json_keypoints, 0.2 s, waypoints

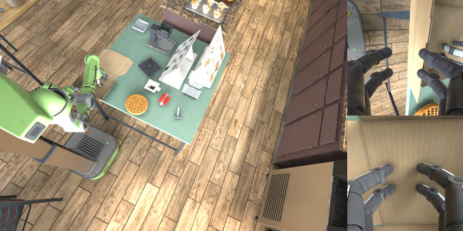R 499 21 778, 0 0 -100, -100 -2 0, 33, tips 18 -24 147, 18 25 147, -18 25 147, -18 -25 147. L 282 53 865, 42 0 -91, 91 1 42, 39, tips 18 27 147, 18 -27 147, -18 -27 147, -18 28 146. Base. Camera -22 -723 2064, 38 7 -92, 43 -89 11
{"right": {"points": [498.4, 21.0, 897.7, 525.3, 21.6, 777.7, 472.2, 20.7, 777.6], "thumb": [18.4, -24.3, 146.7], "index": [18.4, 24.8, 146.5], "middle": [-18.4, 24.7, 146.5], "ring": [-18.4, -24.7, 146.6]}, "left": {"points": [232.0, 53.1, 973.4, 309.1, 53.8, 876.9, 255.7, 53.1, 852.2], "thumb": [18.3, 27.4, 146.6], "index": [18.4, -27.5, 146.6], "middle": [-18.4, -27.5, 146.5], "ring": [-18.4, 28.2, 146.4]}, "base": [0.0, 0.0, 0.000]}

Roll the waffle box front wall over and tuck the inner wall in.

{"right": {"points": [495.6, 20.1, 884.1, 524.1, 20.4, 764.2, 467.5, 19.4, 764.1], "index": [18.4, 28.7, 149.4], "middle": [-18.4, 28.0, 148.4], "ring": [-18.4, -26.2, 146.6]}, "left": {"points": [241.5, 52.9, 972.9, 319.0, 53.5, 876.6, 264.4, 52.9, 851.4], "thumb": [18.3, 27.9, 146.9], "index": [18.4, -27.3, 146.3], "ring": [-18.4, 27.7, 146.9]}, "base": [0.0, 0.1, 0.000]}
